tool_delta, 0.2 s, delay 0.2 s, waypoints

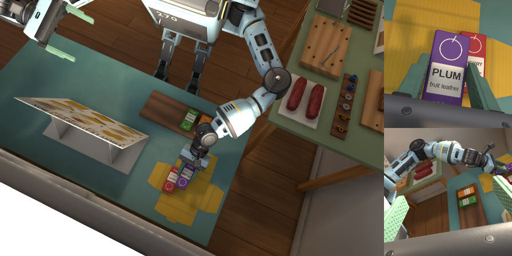R -263 579 490, 91 33 -27, -37 30 -88, 110. L 64 997 191, -31 75 -58, -89 0 46, 47. Base. Camera 1069, 8 93 37, 100 -9 0

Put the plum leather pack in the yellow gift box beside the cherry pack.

R500500500500500500500 L509479527505499495491 B500500500
